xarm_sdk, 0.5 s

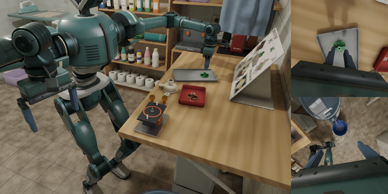R 381 -381 214, 0 0 -100, 0 -100 0, 110. L 408 491 63, 0 -1 -100, 29 -96 1, 28. Base. Camera 857 -560 560, -55 64 -54, 76 65 0
right.set_servo_cartesian([381.4, -381.2, 214.0, -180.0, 0.0, -0.1])
right.set_gripper_position(850)
left.set_servo_cartesian([408.4, 491.1, 62.6, 179.6, -0.1, 16.7])
left.set_gripper_position(214)
base.move(0.0, 0.0, 0.0)

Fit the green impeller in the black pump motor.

left.set_servo_cartesian([405.9, 488.6, 39.8, 180.1, -0.1, 16.7])
left.set_gripper_position(238)
base.move(-0.1, 0.0, 0.0)
